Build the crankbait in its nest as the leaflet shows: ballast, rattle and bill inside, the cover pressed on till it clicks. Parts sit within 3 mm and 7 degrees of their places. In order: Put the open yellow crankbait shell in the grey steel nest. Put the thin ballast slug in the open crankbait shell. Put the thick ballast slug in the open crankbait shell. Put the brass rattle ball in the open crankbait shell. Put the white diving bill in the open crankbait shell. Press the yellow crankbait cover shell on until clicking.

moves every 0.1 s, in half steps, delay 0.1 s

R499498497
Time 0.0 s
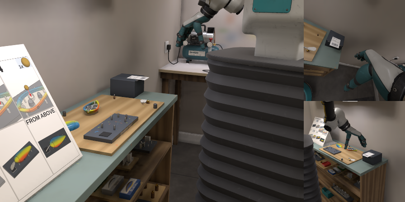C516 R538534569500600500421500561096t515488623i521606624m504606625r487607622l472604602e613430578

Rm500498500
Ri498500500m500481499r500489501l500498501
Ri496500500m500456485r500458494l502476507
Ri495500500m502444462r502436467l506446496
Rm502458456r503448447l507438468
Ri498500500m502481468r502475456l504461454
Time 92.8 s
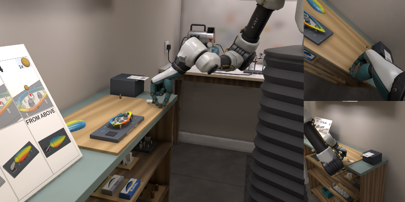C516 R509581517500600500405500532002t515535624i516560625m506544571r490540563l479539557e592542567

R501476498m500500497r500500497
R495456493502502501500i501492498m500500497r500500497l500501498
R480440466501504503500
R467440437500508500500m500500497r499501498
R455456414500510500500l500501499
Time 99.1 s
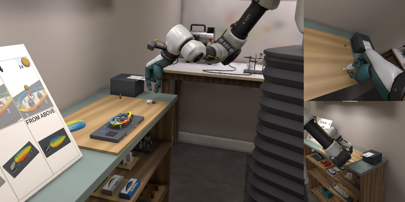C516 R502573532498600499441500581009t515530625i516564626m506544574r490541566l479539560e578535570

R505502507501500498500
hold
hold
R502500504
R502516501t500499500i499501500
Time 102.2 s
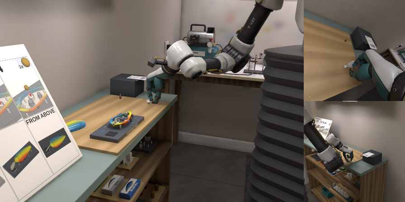C516 R502581533495600506441493581006t515533625i515563626m506544575r490541566l479539560e585543561

Rt500500499i501492499
Ri501492499
Ri501492499
Ri501493499
Rt500502500i501496499m500500499
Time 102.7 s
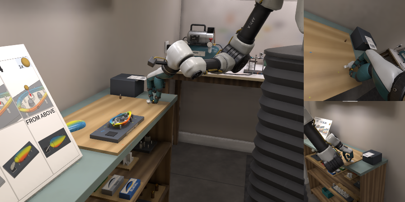C516 R502581533495600506442493581003t515532624i516557626m506544575r490541566l479539560e584543561

Rt500504499m500500498r500500498l500501498
Ri501496498m500500497
Rt500504499r500500497l501501498
Rm500500498
Rl500500499
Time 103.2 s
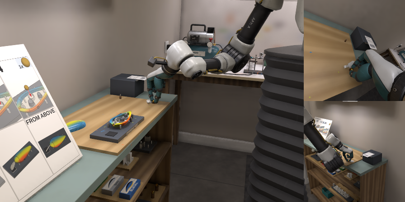C516 R502581533495600506442493581002t515533624i516556626m506544572r490541564l478540558e584543562

Rt501503500l500500499
hold
R506502501
hold
hold
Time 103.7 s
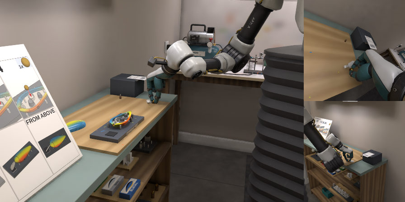C516 R503581533495600505441493581002t515533625i516556626m507544571r490540563l479540557e585543562

R504500500
R504498500
R504494500
R505492503
R505490503
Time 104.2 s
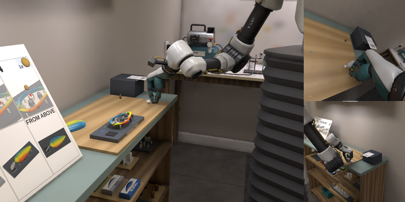C516 R503581532496600505441493581002t515533625i516556626m507544571r490540563l479540557e584543562

hold
R503494502
hold
hold
hold
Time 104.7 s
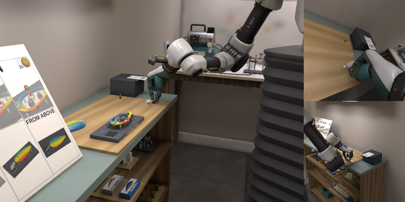C516 R503580533496600505441493581002t515533625i516556626m507544571r490540563l479540557e584542562

R503476499
R499454490500498500500
R484442463498484499500
R468448435498472499500
R459460412498460499500
